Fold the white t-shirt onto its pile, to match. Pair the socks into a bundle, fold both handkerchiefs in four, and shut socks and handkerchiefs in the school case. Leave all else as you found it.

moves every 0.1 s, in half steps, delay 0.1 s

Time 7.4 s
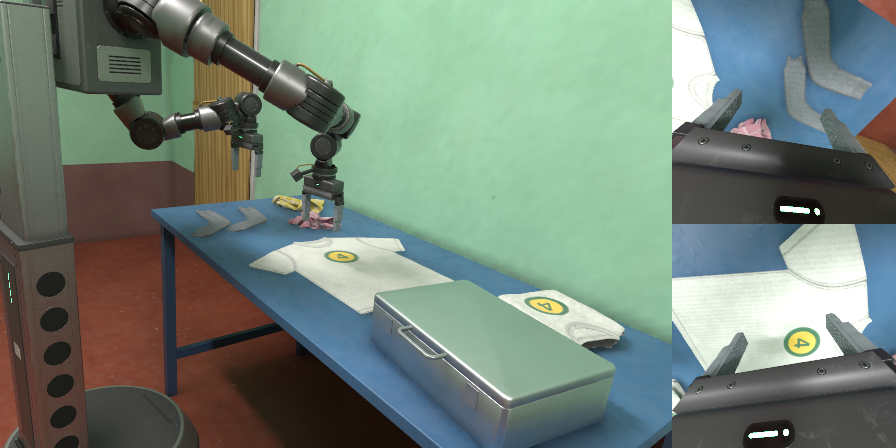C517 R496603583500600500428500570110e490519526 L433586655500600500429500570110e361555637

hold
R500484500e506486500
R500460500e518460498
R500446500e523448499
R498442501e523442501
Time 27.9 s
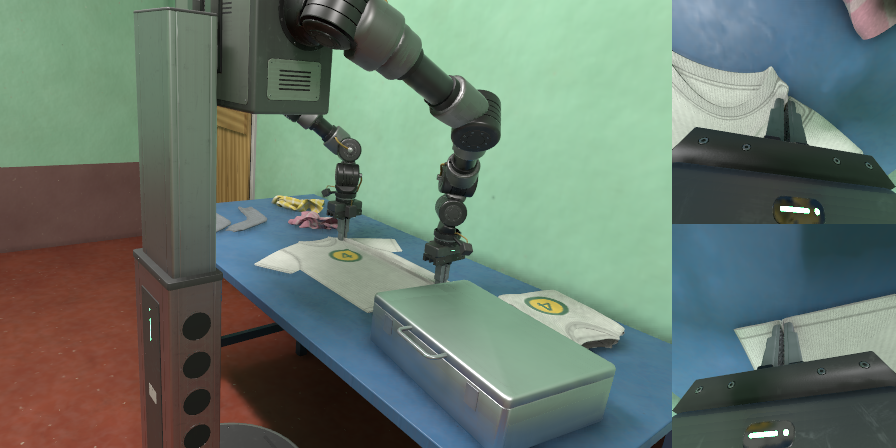C517 R579635561501600500419501441004e574521518 L515635649500600499581500558003e468526648

hold
R500506500
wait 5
R500504500
hold
R500506500
hold
hold
hold
hold
R500504500
hold
R500506500
hold
hold
hold
hold
R500504500
hold
hold
R500506500
hold
hold
hold
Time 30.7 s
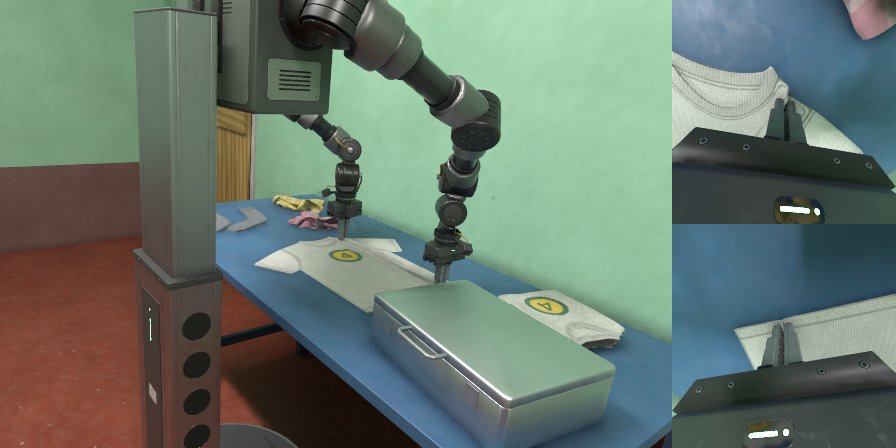C517 R579635561501600500419501441004e574521518 L515635649500600499581500558003e468526648

R500504500
hold
R500506500
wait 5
R500504500
hold
R500506500
hold
hold
hold
R500504500
hold
hold
R500498500 L498500501
R500490500499500503500 L498492501
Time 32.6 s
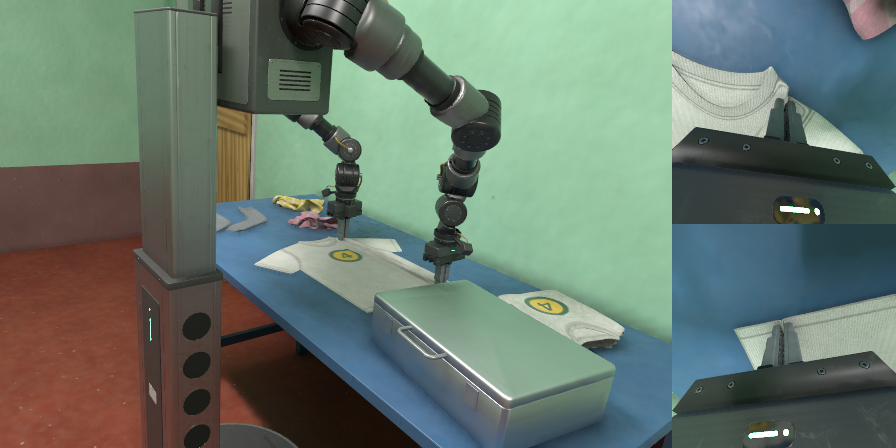C517 R579635561501600500419501441004e574521518 L515635649500600499581500558003e468526648

R500482500 L501482502503500501500
R501476497 L501476502
R499472498 L498472501
R500470500 L497470499
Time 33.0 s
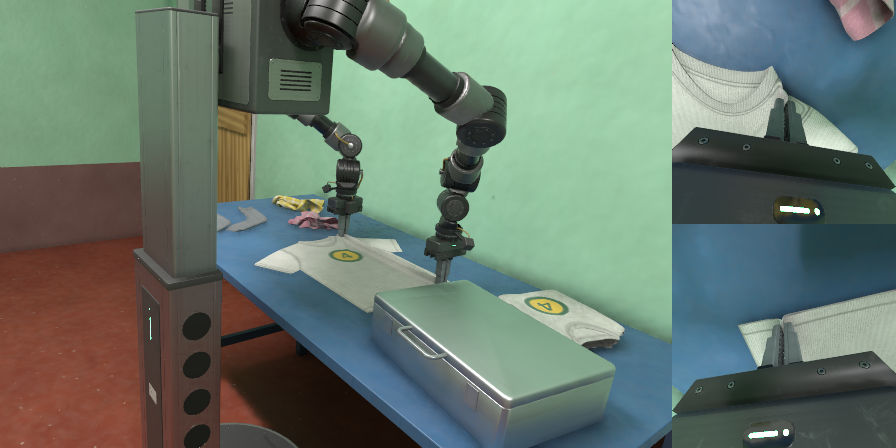C517 R579630560500600500419500441004e577517517 L514630650500600500581500558003e466523651

R503466501 L501466502
R502466499 L503466501501498497500
R503462501502500499500 L503462501
R503458501 L501458502
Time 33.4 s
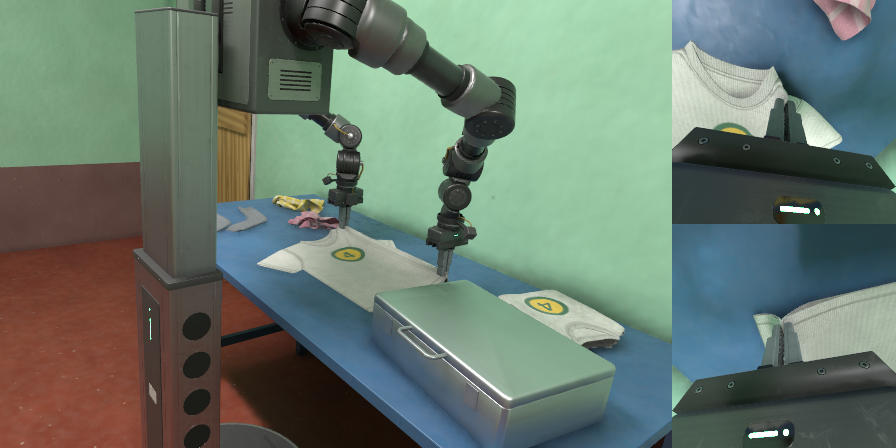C517 R579624561500600500419500441004e579513515 L515624650501600501581499559003e464520654

R503454501501500497500 L503452501501500497500
R503452501 L501452502
R503448501501500497500e516460492 L504448505
R505444503501500497500 L504446505501500497500
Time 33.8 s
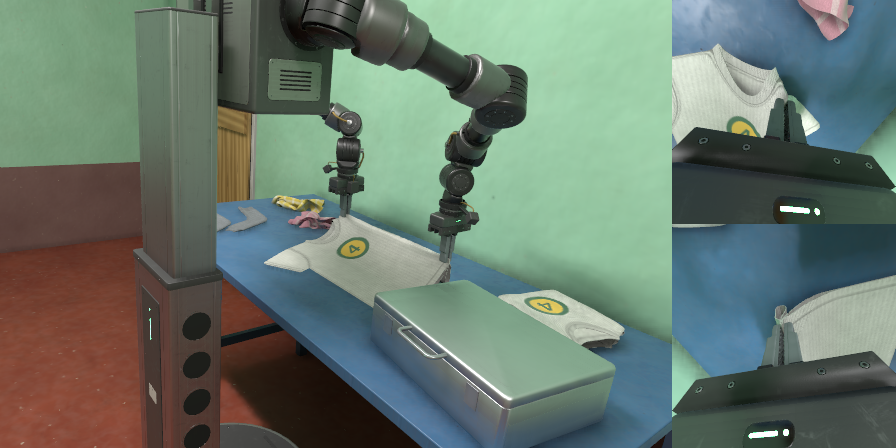C517 R580613561501600501419502441004e583507512 L515614650502600502581497559003e462515659

R505440503501500497500 L505442503
R505444503501500497500 L503444501501500497500
R503464501 L503462501
R500488500 L500488500
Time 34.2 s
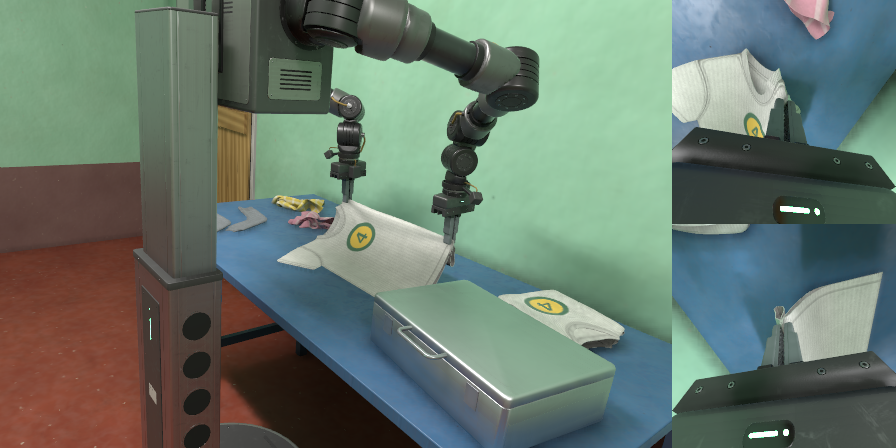C517 R581601562504600503419505441004e587498510 L516602651505600503581494559003e460508663

R500500500500500500500
hold
hold
hold
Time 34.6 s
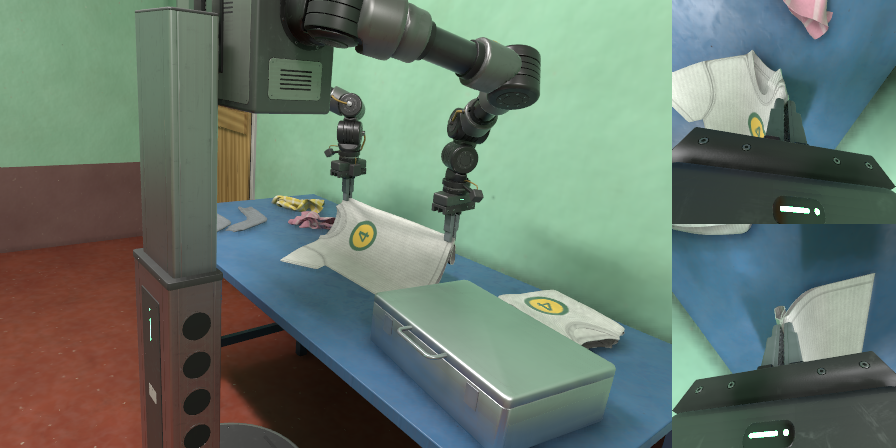C517 R581601562504600503419505441004e587498510 L516601651504600503581495559003e460507663

R500484500501500497500 L500484500502502499500
R503470503503500495500 L503468503504502499500
R508462504504500494500 L506460504503500497500
R508460504 L508460504503500497500e499472511
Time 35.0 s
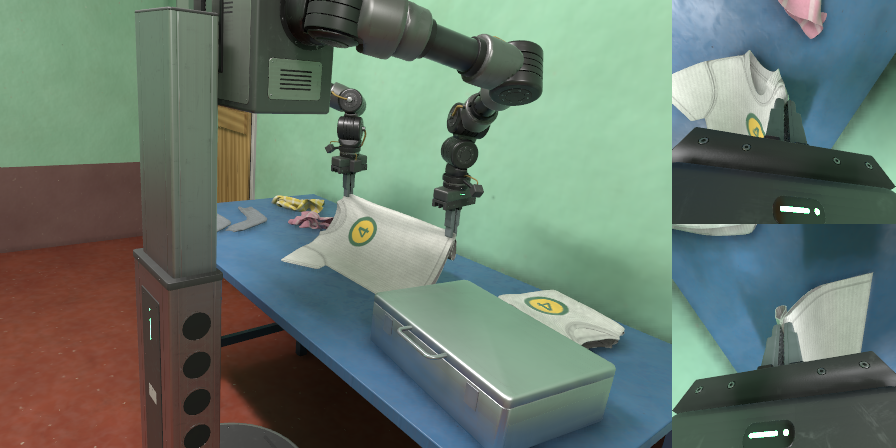C517 R581597562506600504419507441004e587496509 L517597652505600504581493558003e459506664

R508456506503500497500 L508456506503500497500e501468510
R511454509504500494500 L511454507503500497500e501460510
R513450508504500494500 L513450508503500495500e505454509
R514446510503500495500 L514446510504500494500e503454509
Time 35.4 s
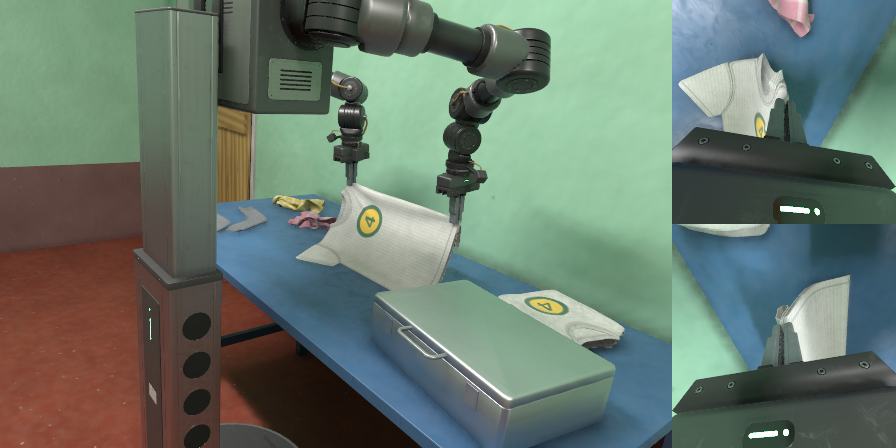C517 R584588564509599507420512442004e589490507 L519588653508599507581489558003e459499666

R515444512503500495500 L515442512504500494500e504456507
R515442514504500494500 L517440513504500494500e504446507
R520438515504500494500 L520438515503500495500e508446504
R521438512503500495500 L519440513503500495500e505454503
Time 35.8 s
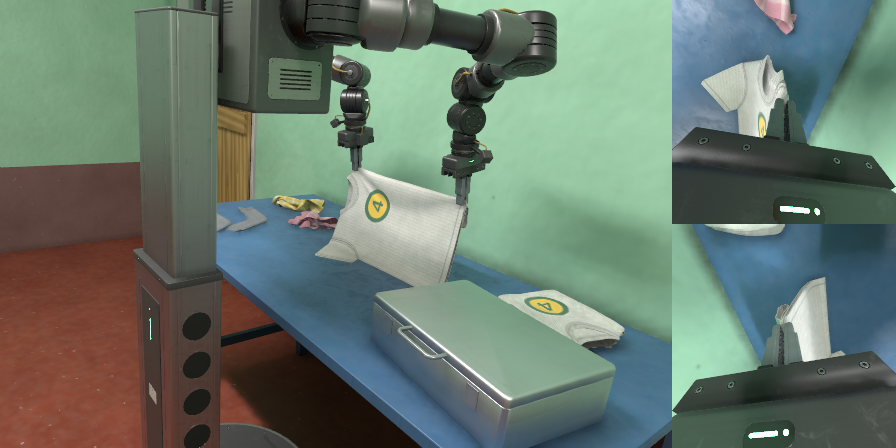C517 R587575566513599510420517442004e590482506 L522575656513599510580484557003e460488668

R521438514504500494500 L521438514504500494500e507446502
R520438515504500494500e499458498 L520438517504500494500e505442503
R520440515503500495500 L520438515504500494500
R522438516504500492500 L522438516504500494500
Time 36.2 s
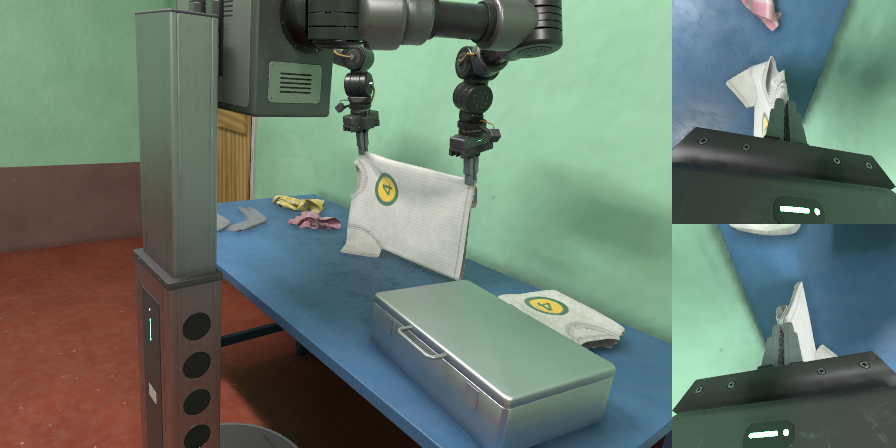C517 R592562569517598513421521443004e591474505 L527562659517598512579479557003e461477669

R519446513 L518448515503500497500
R520444515503500495500 L521444514504500494500e504454494
R520450515504500494500 L519450513504500494500e504448492
R519454513504500494500 L516454511503500495500
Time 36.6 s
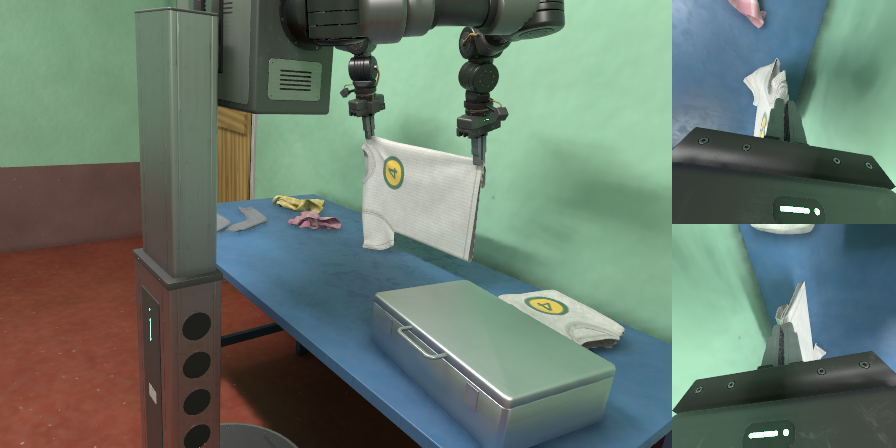C517 R596549573521596516422527443004e590464505 L532549662521597516578474556003e462465668

R516460510503500495500 L515460512503500497500
R514464510503500495500 L514464510503500497500
R512470511503500497500e496476501 L514468510503500495500
R511472509503500497500e494470502 L511472509503500495500
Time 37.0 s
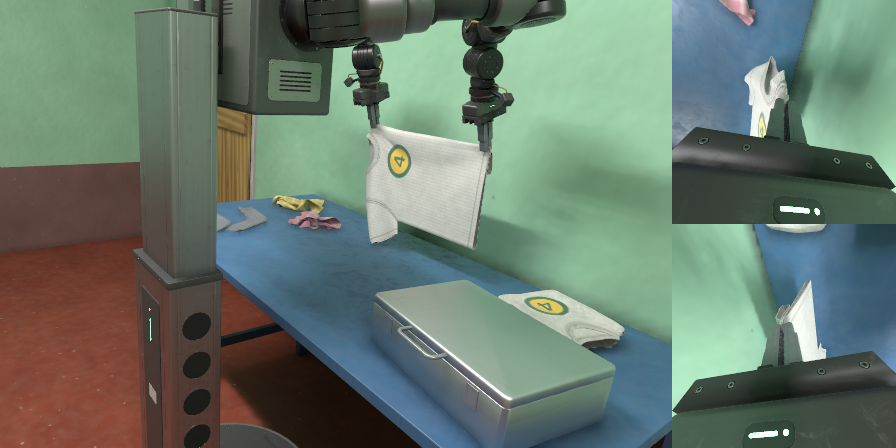C517 R599542575524595517423530444004e589461505 L534542664523596517578471556003e462462667

R511474507503500497500e492468503 L511474507503500497500
R508476506503500497500e492472503 L509476508503500497500
R508478506 L509476508503500497500
R508480506501500497500 L508480506503500497500
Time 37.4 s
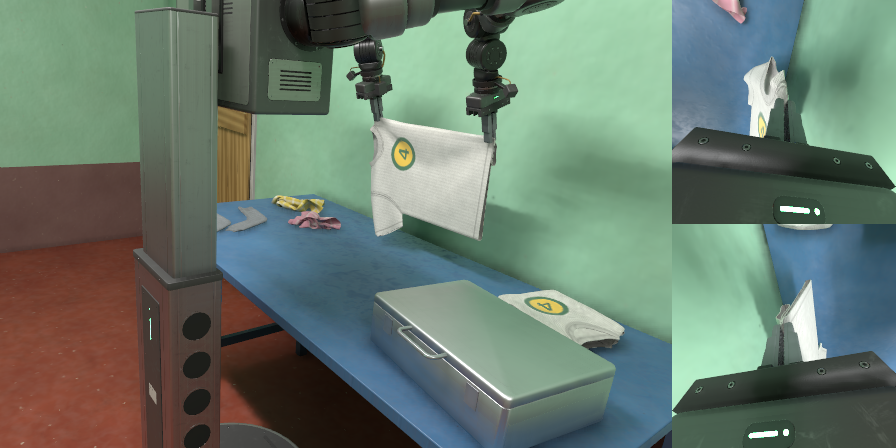C517 R601536577526595519423533444004e588454505 L537536666526595519577468555003e462459666

R508484506501500496500 L508484506
R508486506 L508486506501500497500
R505490503501500497500
hold
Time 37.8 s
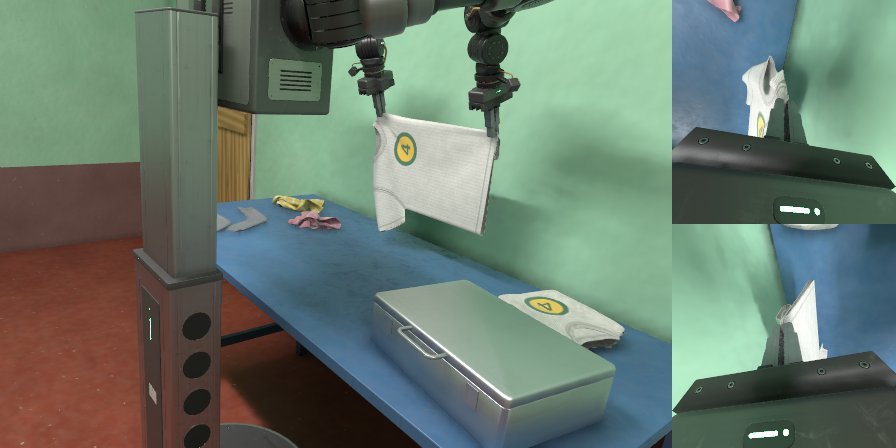C517 R603533578528594520424534445004e587452506 L539533667527594520577466555003e462457666

hold
hold
hold
hold
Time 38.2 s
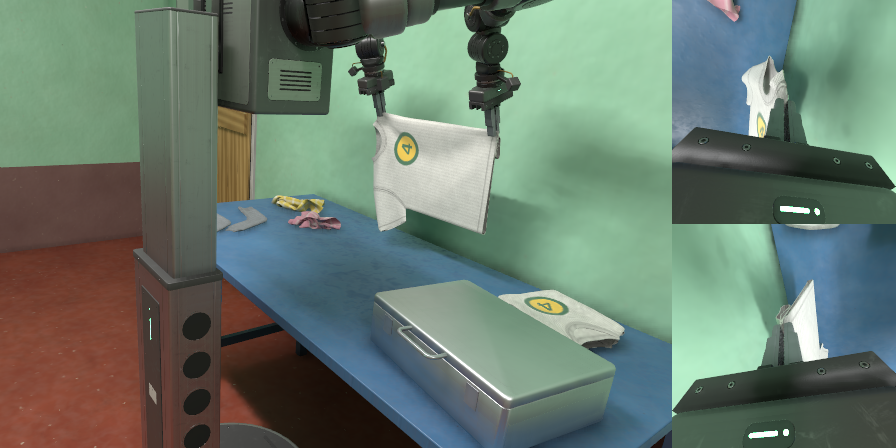C517 R603533578528594520424535445004e587452506 L539533667527594520577466555003e462457666

hold
R500500500
hold
hold
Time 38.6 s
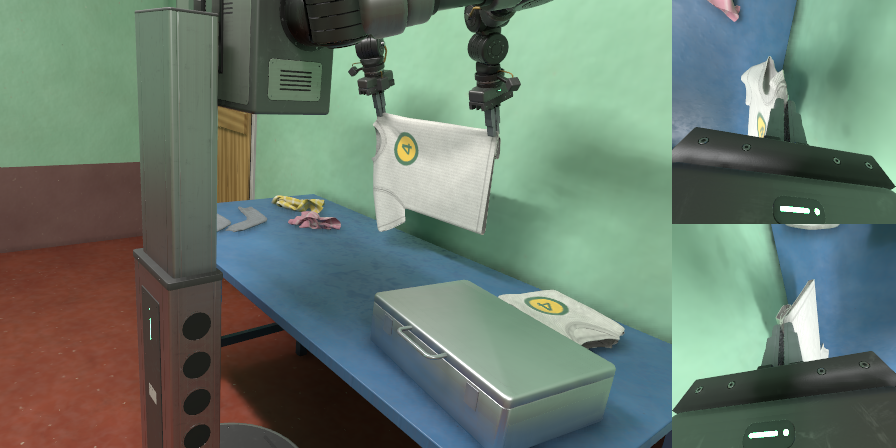C517 R603533578528594520424535445004e587452506 L539533667527594520577466555003e462457666

hold
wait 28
R516500511502500499500 L517500513501498497500
R533502525503500497500 L533500525503498497500
R541504529 L539502529503500497500
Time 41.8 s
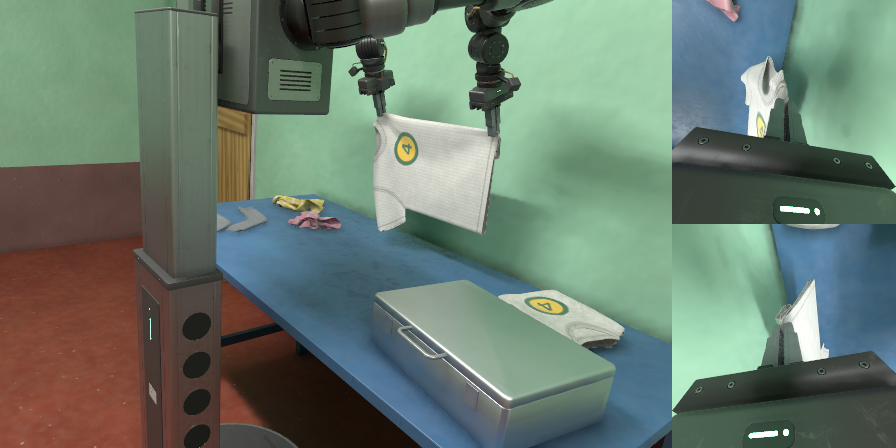C517 R604533579528594521424535445004e587453506 L540533668528594521576465555003e462457666

R538504527503500497500 L538504527503500495500
R531506524503500497500 L533506523503500495500
R527506518503500495500 L527506518503500497500
R522506516 L522506516503500497500
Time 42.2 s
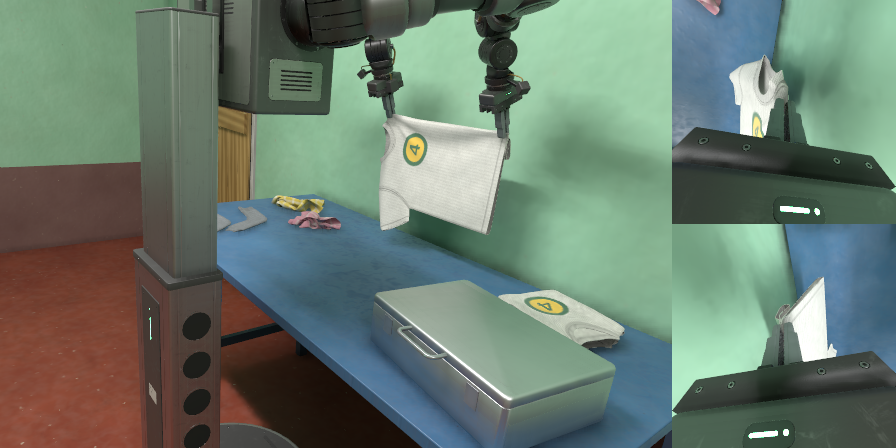C517 R612534585530593522425537445004e587455510 L548534674530593522575463554003e467459663

R520506515503500497500 L520506515503500495500
R516508511 L515508512
R514510510501502497500 L512510511
R509512508 L509512508
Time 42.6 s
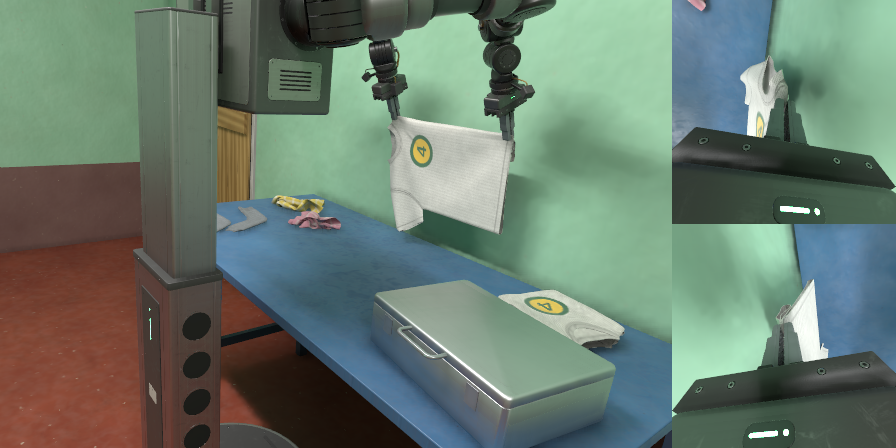C517 R617536588532592524426540446004e586457513 L552536677532592523574460554003e470461662

R503512503 L505512503502500499500
R499514498 L500514500
R497516497 L497516497
R492522494 L492520494
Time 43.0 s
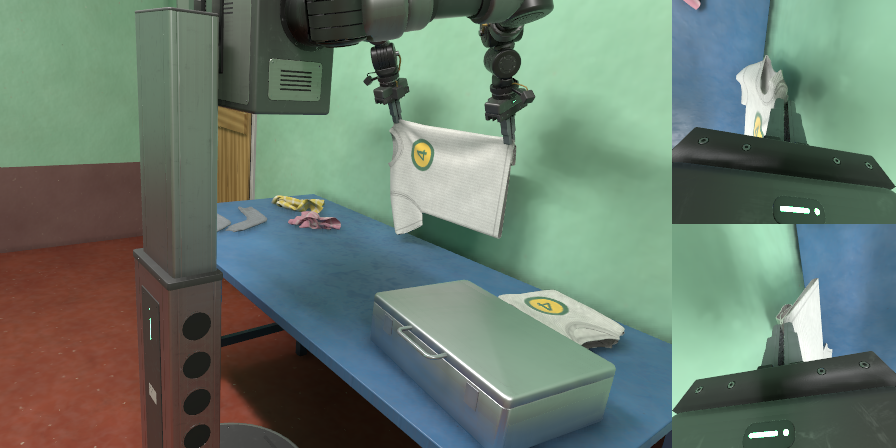C517 R618539589533592524426540447004e586459514 L554539678532591524574460553003e471463661

R489524493 L489524493
R489524491 L487526492
R486522490502500499500 L484524490
R480520485e506504487 L480520485e484506509
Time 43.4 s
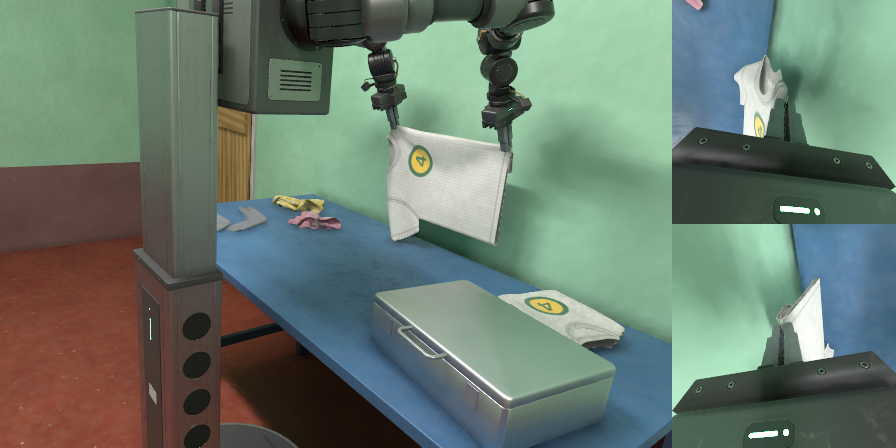C517 R616544587533592524426540447004e587462513 L552544677533591524574459554003e470466663

R475516481 L475516481e482498510
R469512476 L469512476e479502513
R462514473 L462512473e474508517
R458512469 L458512469e470502516
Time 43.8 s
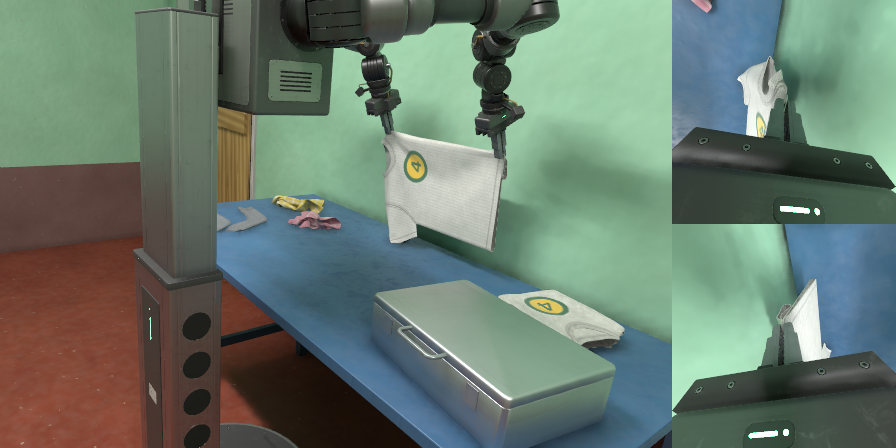C517 R611548584533591524426541447004e588463510 L547548673533591524574459554003e466467665

R455514466 L454514469
R456512468 L456514468
R458514469 L458514469
R463518470 L462518473
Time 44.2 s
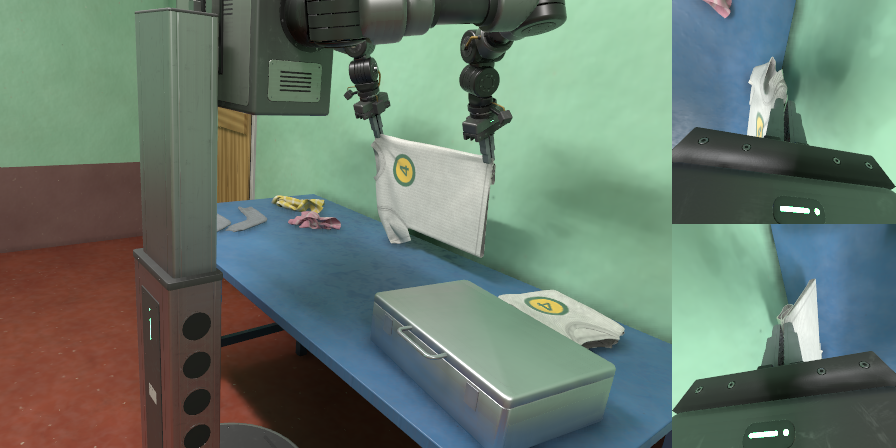C517 R602550577533591525426541447004e590464505 L537550666533591524574459553003e460468669

R463520472 L463520472
R465522476 L464522474
R465524476e501504497 L465522476
R464524474e501506502 L465524476
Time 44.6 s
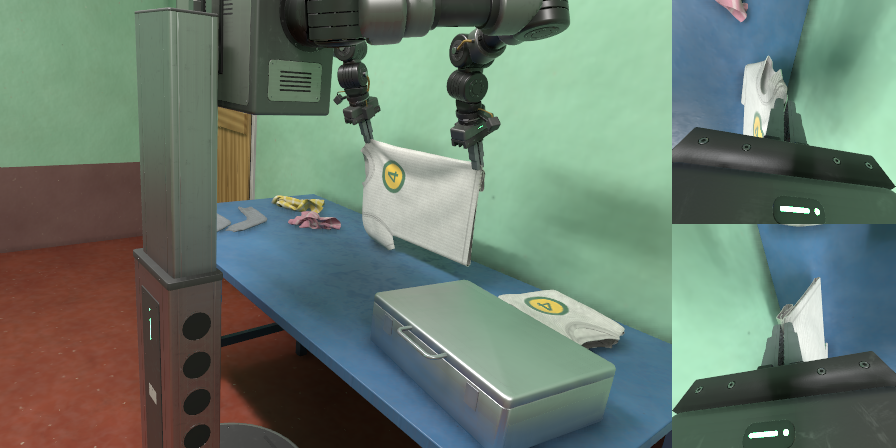C517 R594555571533591525426541447004e591466502 L529555661533591524574459553003e456470671

R465524476 L465526476
R466528473 L467526475
R468528475 L467528475
R468530475498500501500 L467530475
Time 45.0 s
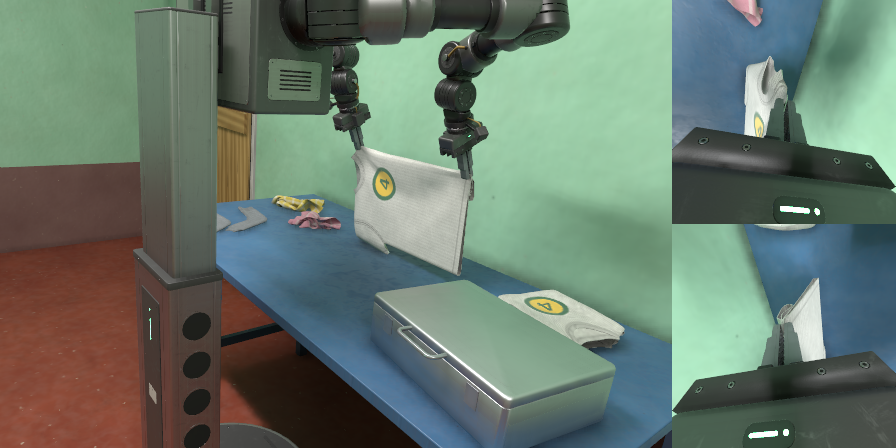C517 R586561565533591524426541447004e591470502 L521561655533591524574459553003e453475672

R470528478 L469528476
R479516486 L480518485
R492506494
hold
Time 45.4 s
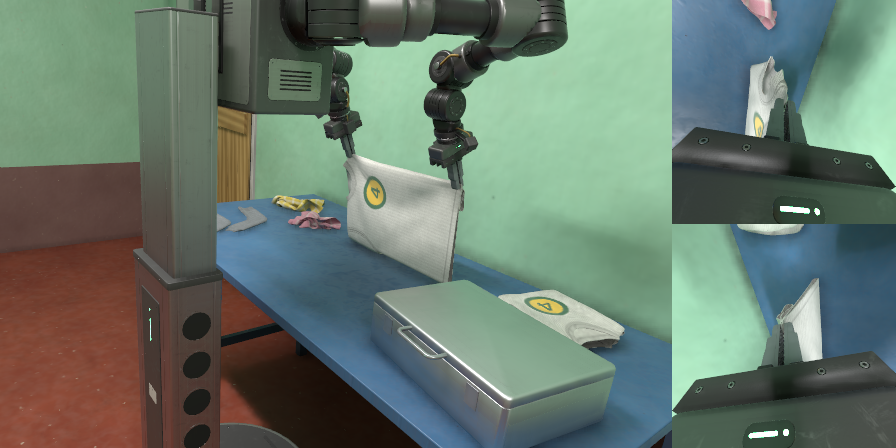C517 R581565562533591524426540447004e591473503 L516565651533591524574459553003e452478672

hold
hold
hold
hold
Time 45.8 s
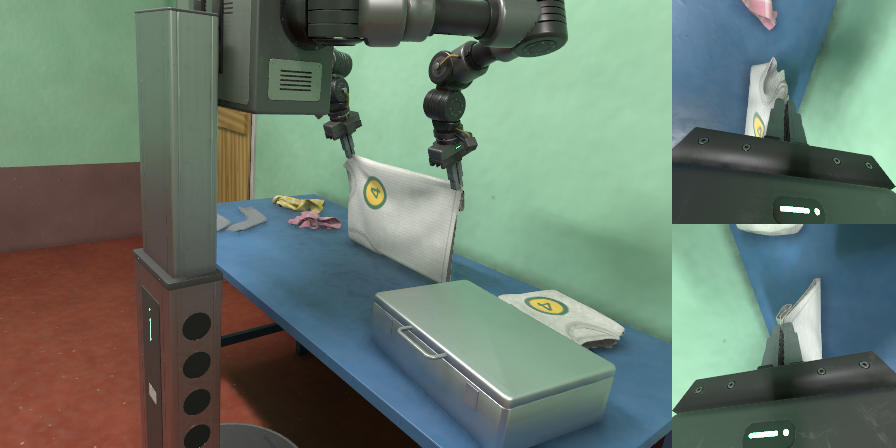C517 R581566562533592524426540447004e591473503 L516565651533591524574459553003e452478672

hold
hold
hold
hold
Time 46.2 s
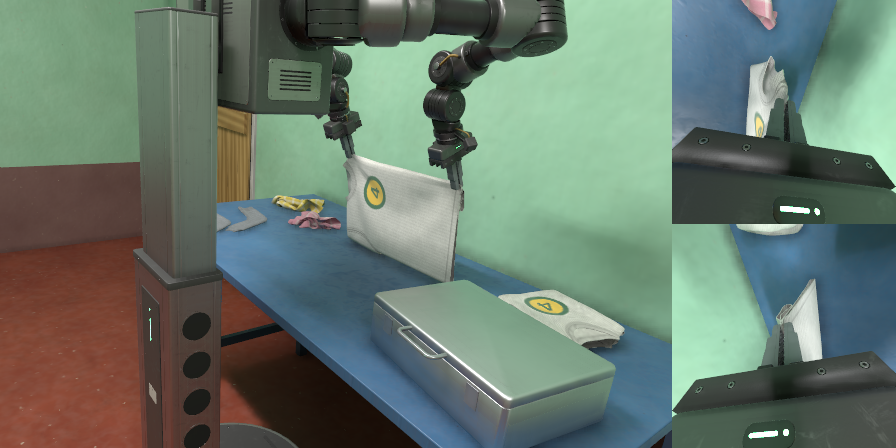C517 R581565562533592524426540447004e591473503 L516565651533591524574459553003e452478672

hold
hold
hold
hold
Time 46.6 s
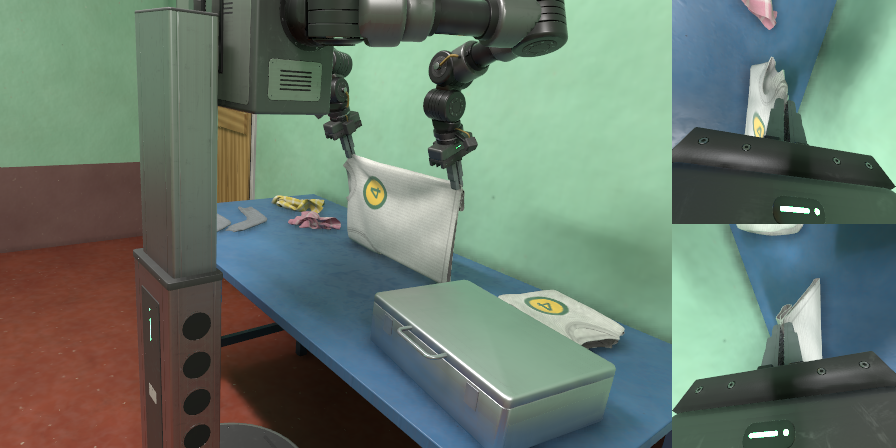C517 R581565562533592524426540447004e591473503 L516565651533591524574459553003e452478672

hold
hold
hold
hold
hold
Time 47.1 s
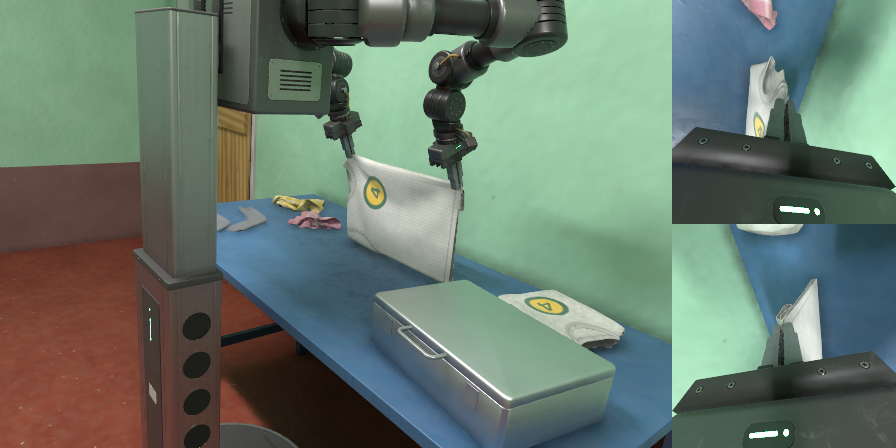C517 R581565562533592524426540447004e591473503 L516565651533591524574459553003e452478672

hold
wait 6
R497508497 L497506499
R494516496 L494516496
R491520492 L490520495499500498500e494510502
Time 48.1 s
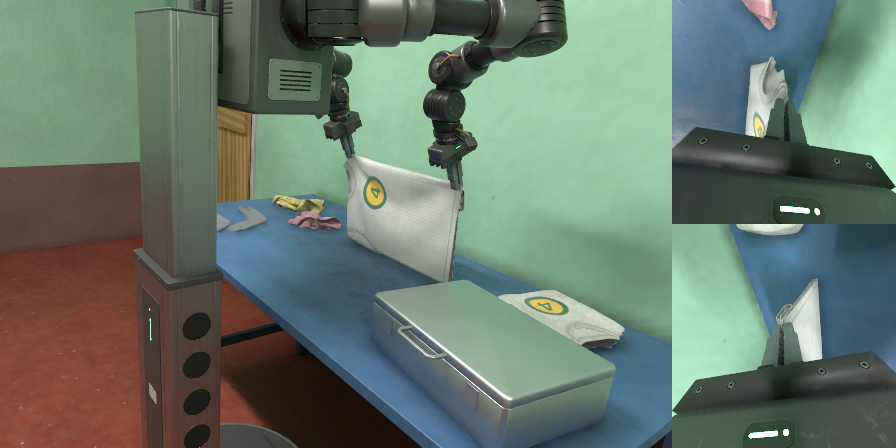C517 R580567561533592524426540446004e591474503 L516566651533591524574459553003e452479672

R489518491 L487520492
R484518489 L484518489
R478518484 L478518484
R472518480 L473516482
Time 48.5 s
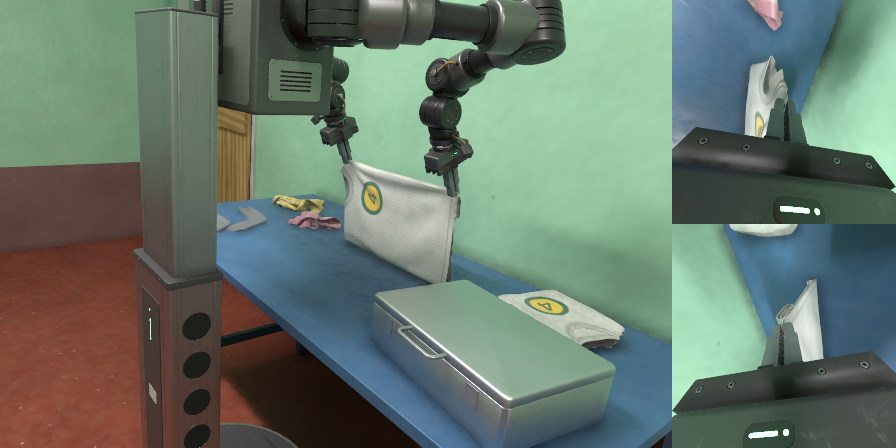C517 R578570560533592524426540447004e591476503 L513570649533591524574459554003e451481673

R467518475 L467516475
R464518474e497510516 L463518472
R462518473 L461518471
R462518473 L462520473
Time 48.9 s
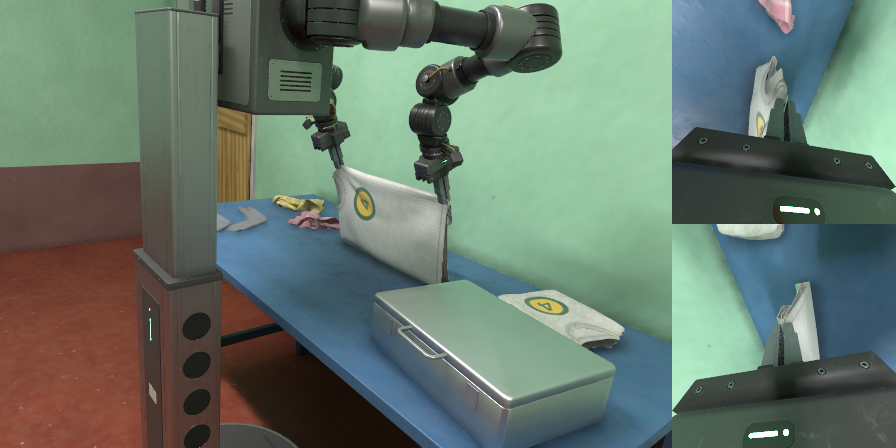C517 R572574555533592524426540446004e591480505 L507574644533591524574459554003e451484673

R462522473 L462524473
R466526473 L466526473
R467528475 L467528475499500503500
R467530475 L467530475
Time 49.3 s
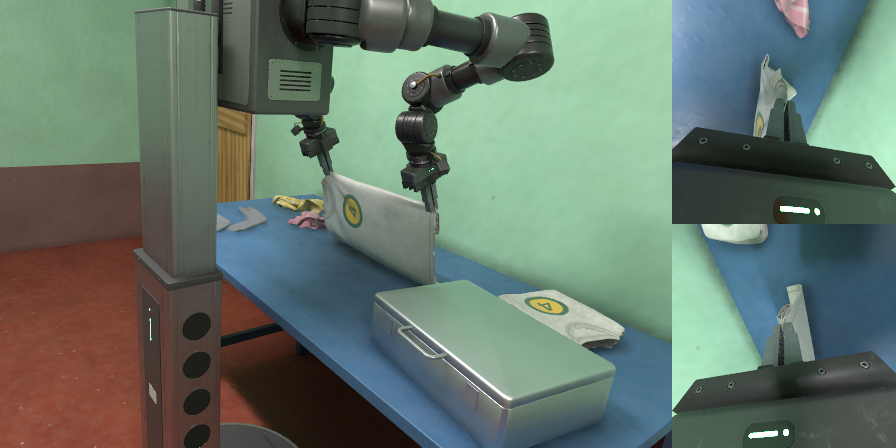C517 R564579549533591524426540447004e589484509 L499579639534591524574459554003e451489672

R467534475498500501500 L467534475e506526494
R467536475 L465536476499500503500
R466540473499500503500 L465538476
R465540476499500503500 L467540475499500503500
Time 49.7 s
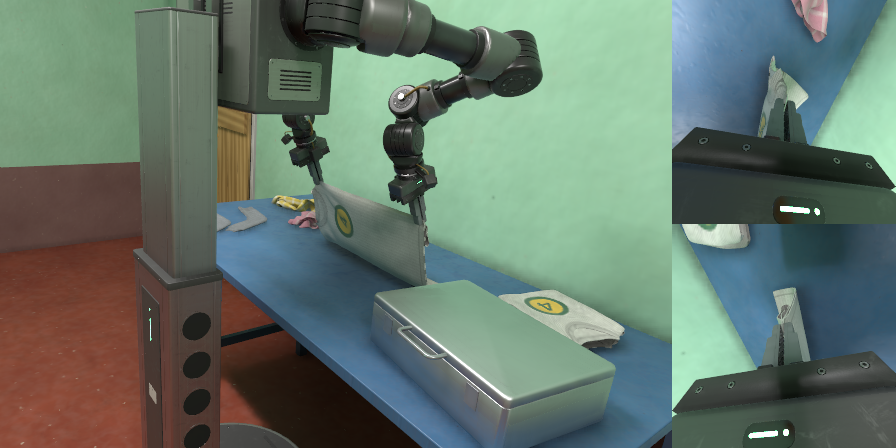C517 R556586544532592523426540446004e586492514 L492586633532592523574461554003e451495671

R467542475499500503500 L467542475499500503500
R467542477499500503500e483542512 L467542477499500503500
R467542475497500503500 L467542477497500503500
R469540476 L467540477
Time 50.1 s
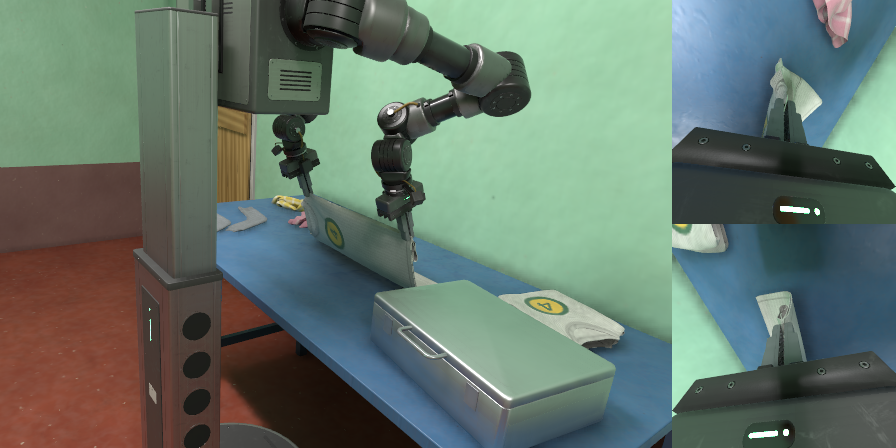C517 R549595539530593522425538446004e583502516 L485595628530593522575462554003e449504669

R469542476497500503500 L467540477499500503500
R470540478 L470540478499500503500
R472538478499500503500 L472538478497500503500
R472536480499500503500 L470536478
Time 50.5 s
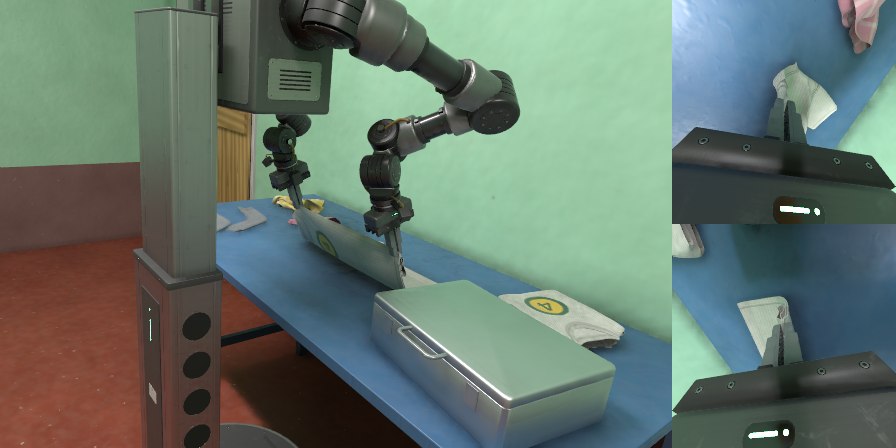C517 R542604534528594521424535445004e580512517 L478604623528594521576465555003e445512668

R472536480497500503500 L472536480499500503500e473530496
R472536480497500503500 L473536482497500503500e475526494
R474536479497500503500e492540463 L475536481497500503500e473526496
R475536481499500504500e494544443 L475536481e473524494
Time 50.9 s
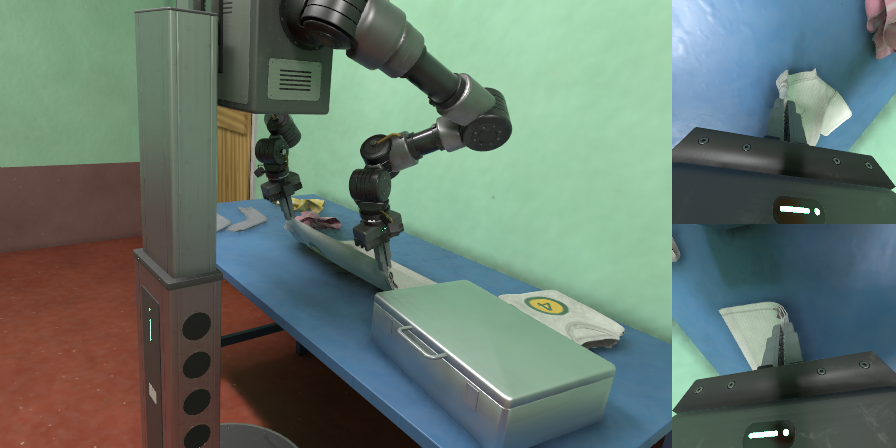C517 R536613529526595519423532444004e576523512 L471613619526595519577468556003e437520666

R475536481499500504500e494544437 L474534479497500503500e477522493
R477536480499500503500e491540442 L475534481497500503500
R475532483497500503500e491530454 L477532482497500503500e470524491
R476530485497500503500e493524460 L475532483497500503500e463528489
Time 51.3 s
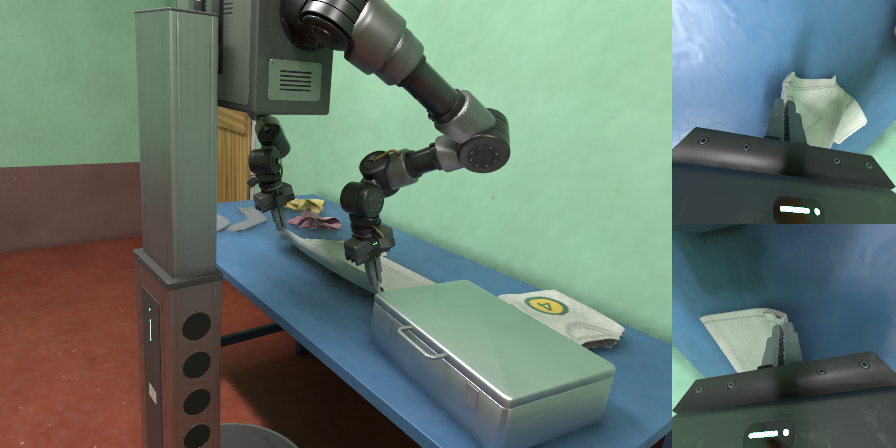C517 R531620526524595517423530444004e575529502 L467620615524596517577470556003e434524664

R476528485499500504500e494522462 L476530485497500503500e472524490
R478526484499500504500e494516470 L480526485
R480522485e494514477 L482522485499500503500
R484520489499498503500e493514479 L485518486497500503500
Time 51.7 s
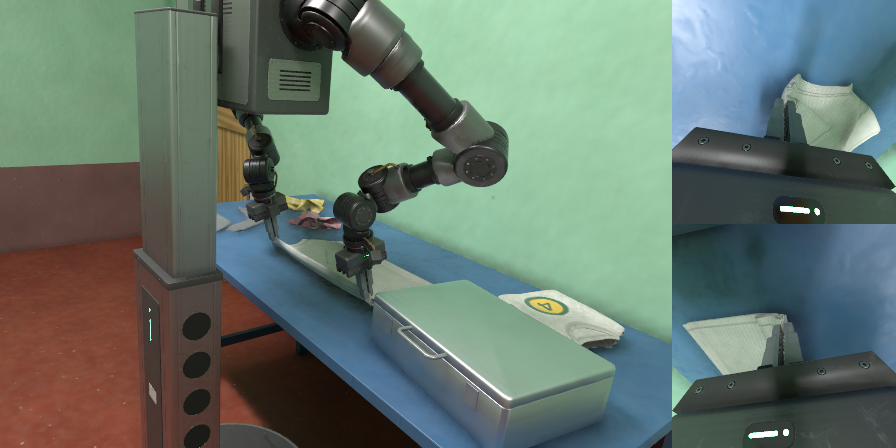C517 R526626522522596516422527444004e573534495 L462626612522596516578473557003e429529662

R486516490499500503500e492512484 L485518488e483512493
R484514490499500503500e495508491 L484516490e474514492
R487512492499500503500 L485512492498500501500e479512492
R492506494 L492506494e488508496
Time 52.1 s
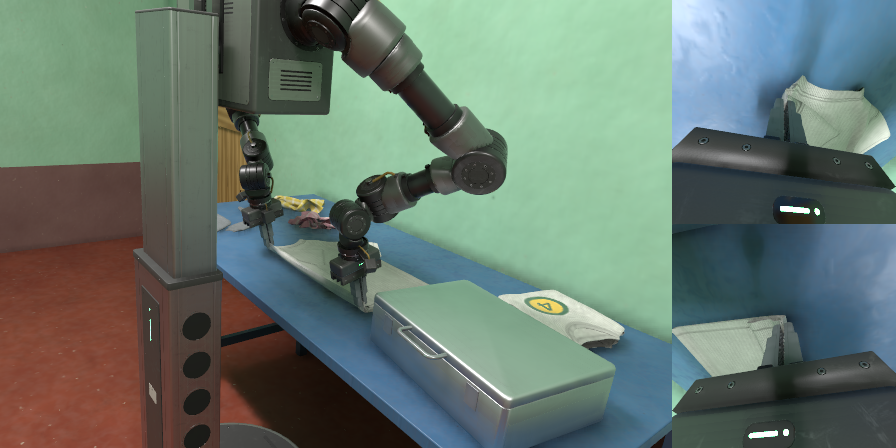C517 R523630520520597515422525443004e571537491 L459630609520597515578475557003e426532660

R497502497
L500500500
L500500500
hold
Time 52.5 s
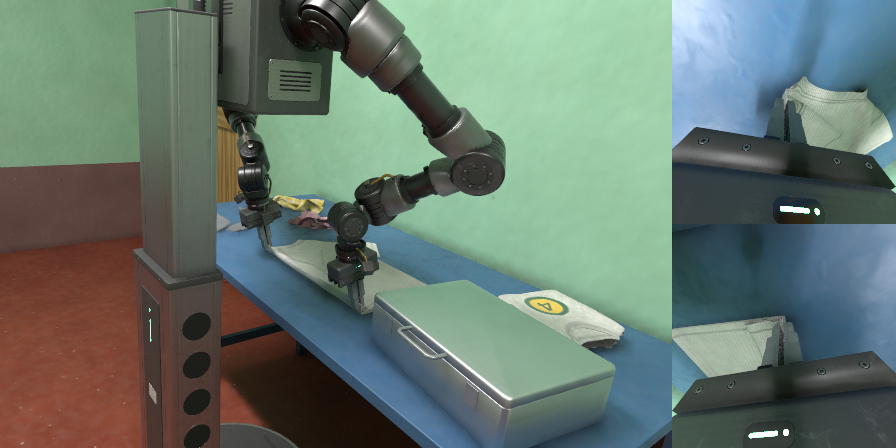C517 R522631519519597514421524443004e571538491 L458631609520597514578476557003e424533660

R498500501500500500506 L500500500500500500506
R497500499 L497500499
R497500497500500500513 L497500497501500502513
R496498495 L494500496
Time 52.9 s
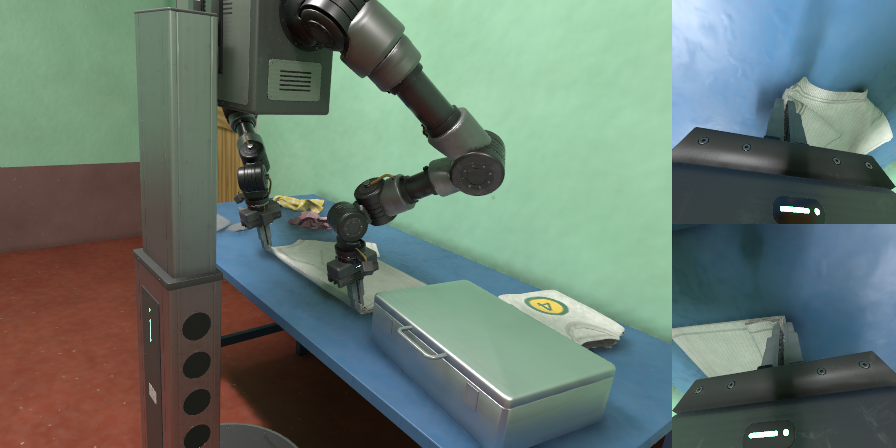C517 R522631519519597515421524443008e571538491 L457631609520597514578476557008e424533660

R495498497500500500505 L495500497503500501505
R495498497 L495500497
R495498497500500500505 L497498497500500500505
R497494497498500501500 L497494497
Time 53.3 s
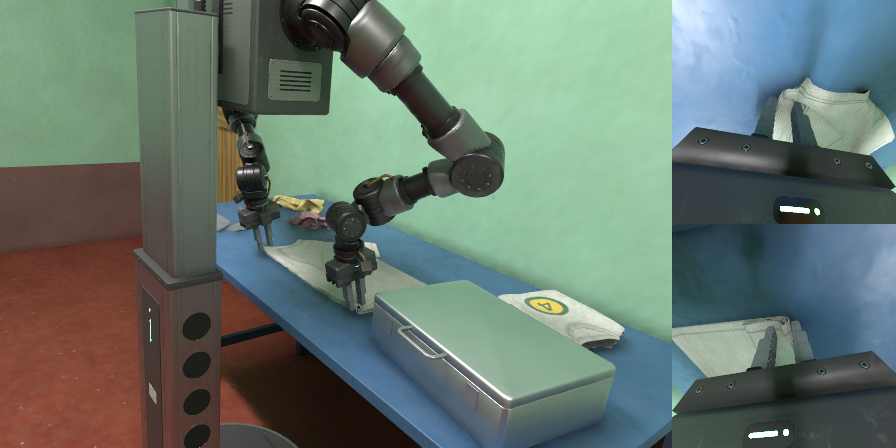C517 R521631519519597515421524443022e570538491 L456631608519597515579476557021e424534659

R497488499498500501503 L497488499498500501504
R497480499498500501500 L497480499
R497474497499500503500 L497474497499500503500
R499472496499500503500 L497470497497500505500
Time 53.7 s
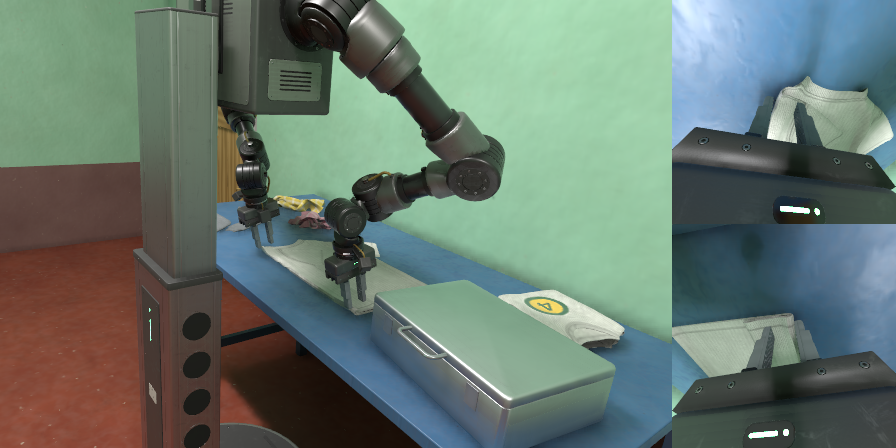C517 R520628518519597513421523443030e569540488 L456628607519597514579477557030e423533660

R499472498497500503503e489508512 L497470499
R501474502497500503500e494502527 L502474499497500503500
R506476504e501492535 L507476502497500503503
R509476510496500501500e511482547 L512476504
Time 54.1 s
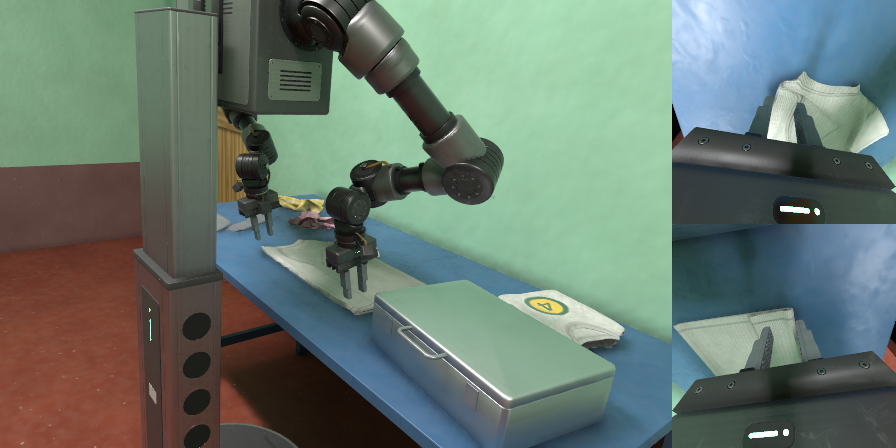C517 R520622518516598512421520442033e568541489 L455622607517598512579480558030e423532661

R514478510497500503500e518468549 L516478505499500504500
R520478515497500503500e525458544 L523478507497500505500
R523478518497500503504e528452539 L528478510497500505500
R526476523497500503500e530446534 L535476512499500504500
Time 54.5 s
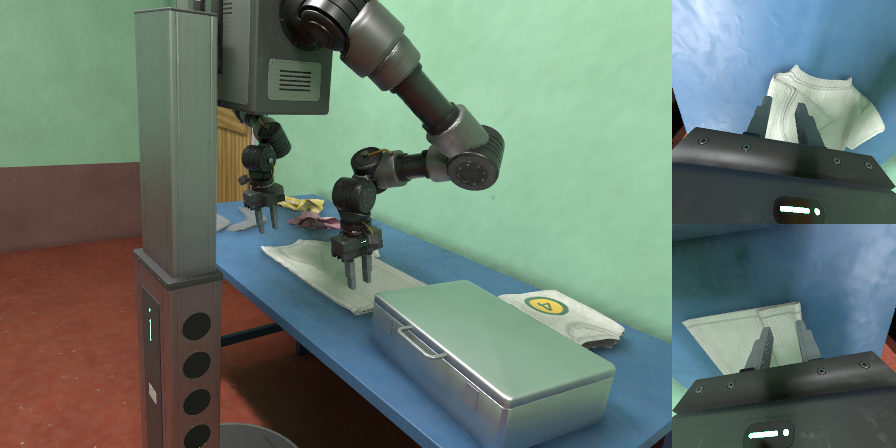C517 R523617520514598511420518442033e572535498 L459617608514598510580482558033e431530661

R530476526497500503500e532444527 L540476512499500504500
R535476530497500505497e532446513 L547476514497500505500
R538476532497500505500e529454499 L551478515497500505504e549466507
R543476534497500505500 L557478515497500503500e551460507
